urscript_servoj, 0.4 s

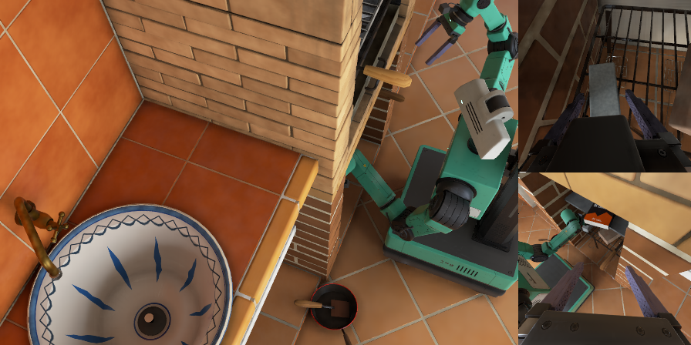R joints -35 81 91 109 -57 107 -4, 295 -276 637, 46 46 -76, 59 -80 -13, 80. L joints 15 -3 -24 98 -20 -84 38, 555 144 262, 58 17 -80, 27 -96 0, 78. Torso joints 149. Camera 168 1006 2136, 26 -40 -88, -91 -41 -8
servoj([-0.6023, 1.4185, 1.5915, 1.8970, -0.9905, 1.8720, -0.0731]) # right
rq_move(0) # right
servoj([0.2644, -0.0609, -0.4213, 1.7081, -0.3561, -1.4637, 0.6570]) # left
rq_move(6) # left
set_torso([0.149])

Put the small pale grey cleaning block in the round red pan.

servoj([0.2659, -0.0635, -0.4225, 1.7059, -0.3614, -1.4683, 0.6622]) # left
rq_move(138) # left
